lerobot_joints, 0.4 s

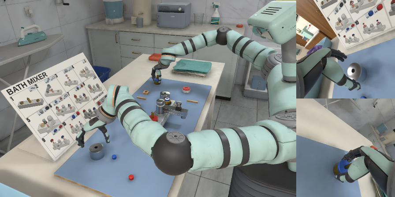R joints 114 64 -110 78 -125 69 -115, 699 -340 35, 0 0 -100, 80 -60 0, 35, tips 13 15 104, 20 61 105, 6 64 105. L joints 96 64 -71 85 88 -97 107, 684 292 75, 0 0 -100, -84 -54 0, 74, tips 13 4 104, 20 -83 105, 6 -82 105. Torso joints 131. Base. Camera 264 759 587, 36 -79 -50, -92 -40 -3
{"right_j1.pos": 114.4, "right_j2.pos": 64.3, "right_j3.pos": -110.4, "right_j4.pos": 77.6, "right_j5.pos": -125.4, "right_j6.pos": 69.2, "right_j7.pos": -115.0, "right_grip.pos": 44, "right_thumb_x.pos": 13.0, "right_thumb_y.pos": 14.5, "right_thumb_z.pos": 104.5, "right_index_x.pos": 20.3, "right_index_y.pos": 60.7, "right_index_z.pos": 105.3, "right_middle_x.pos": 5.6, "right_middle_y.pos": 63.7, "right_middle_z.pos": 104.8, "left_j1.pos": 96.4, "left_j2.pos": 64.5, "left_j3.pos": -71.4, "left_j4.pos": 84.6, "left_j5.pos": 88.1, "left_j6.pos": -96.7, "left_j7.pos": 106.7, "left_grip.pos": 92, "left_thumb_x.pos": 12.5, "left_thumb_y.pos": 4.2, "left_thumb_z.pos": 104.1, "left_index_x.pos": 20.3, "left_index_y.pos": -82.9, "left_index_z.pos": 105.1, "left_middle_x.pos": 5.8, "left_middle_y.pos": -82.4, "left_middle_z.pos": 105.0, "t1.pos": 130.9, "forward.pos": 0.0, "left.pos": 0.0, "turn_left.pos": 0.0}

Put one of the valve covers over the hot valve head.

{"right_j1.pos": 114.4, "right_j2.pos": 64.3, "right_j3.pos": -110.4, "right_j4.pos": 77.6, "right_j5.pos": -125.4, "right_j6.pos": 69.2, "right_j7.pos": -115.0, "right_grip.pos": 25, "right_thumb_x.pos": 13.9, "right_thumb_y.pos": 25.9, "right_thumb_z.pos": 102.4, "right_index_x.pos": 19.2, "right_index_y.pos": 52.9, "right_index_z.pos": 103.8, "right_middle_x.pos": 5.5, "right_middle_y.pos": 59.4, "right_middle_z.pos": 103.3, "left_j1.pos": 94.3, "left_j2.pos": 63.9, "left_j3.pos": -71.8, "left_j4.pos": 85.0, "left_j5.pos": 85.7, "left_j6.pos": -94.8, "left_j7.pos": 107.4, "left_grip.pos": 82, "left_thumb_x.pos": 12.5, "left_thumb_y.pos": -0.3, "left_thumb_z.pos": 104.6, "left_index_x.pos": 20.3, "left_index_y.pos": -79.9, "left_index_z.pos": 105.1, "left_middle_x.pos": 5.8, "left_middle_y.pos": -79.4, "left_middle_z.pos": 105.0, "t1.pos": 130.9, "forward.pos": 0.0, "left.pos": 0.0, "turn_left.pos": 0.0}
